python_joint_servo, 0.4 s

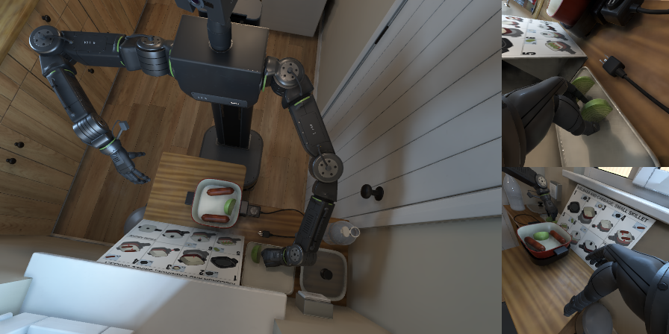R joints 110 91 -119 133 95 -41 22, 383 -227 195, -17 38 -91, 91 41 0, 81, tips 13 -10 103, 18 89 104, 3 89 105, -10 90 102, -24 88 86. L joints 74 37 -98 48 125 -55 -98, 621 281 22, 20 14 -97, -3 99 13, 27, tips 12 -12 105, 12 -67 106, 5 -36 62, -8 -34 56, -18 -33 50. Torso joints 761. Base. Camera 581 132 1007, -30 1 -95, -15 99 6
right.servo_j([1.920, 1.591, -2.071, 2.326, 1.650, -0.724, 0.378])
right.gripper.move(0.081)
right.move_thumb(0.013, -0.010, 0.103)
right.move_index(0.018, 0.089, 0.104)
right.move_middle(0.003, 0.089, 0.105)
right.move_ring(-0.010, 0.090, 0.102)
right.move_little(-0.024, 0.088, 0.086)
left.servo_j([1.294, 0.654, -1.713, 0.831, 2.186, -0.968, -1.711])
left.gripper.move(0.027)
left.move_thumb(0.012, -0.012, 0.105)
left.move_index(0.012, -0.067, 0.106)
left.move_middle(0.005, -0.036, 0.062)
left.move_ring(-0.008, -0.034, 0.056)
left.move_little(-0.018, -0.033, 0.050)
torso.move(0.761)
base.move(0.000, 0.000, 0.000)

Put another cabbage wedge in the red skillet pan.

right.move_thumb(0.013, -0.011, 0.103)
right.move_little(-0.023, 0.087, 0.086)
left.servo_j([1.290, 0.651, -1.711, 0.825, 2.185, -0.967, -1.715])
left.gripper.move(0.022)
left.move_thumb(0.012, -0.018, 0.105)
left.move_index(0.012, -0.063, 0.106)
left.move_little(-0.017, -0.033, 0.051)
